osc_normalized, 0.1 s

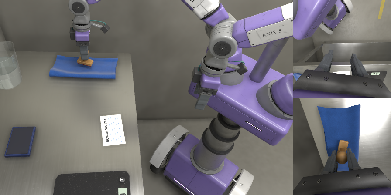R 323 -593 81, 0 1 -100, 68 74 0, 29. L 289 -90 180, 0 -1 -100, 84 55 0, 52. Camera 843 63 762, -56 -35 -75, -63 77 11

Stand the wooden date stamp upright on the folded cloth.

[-0.005, 0.004, -0.039, 0.000, 0.000, 0.000, 0.99, 0.000, 0.000, 0.000, 0.000, 0.000, 0.000, -0.11]
